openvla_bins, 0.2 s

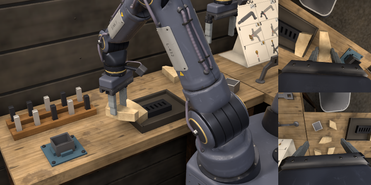R 292 -204 1240, 3 88 47, -80 31 -52, 110. L -65 47 1075, 3 88 47, -55 41 -73, 40. Base. Camera 644, -3 -88 -47

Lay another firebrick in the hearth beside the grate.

128 128 128 128 128 128 255 134 126 130 129 154 142 65 128 128 128
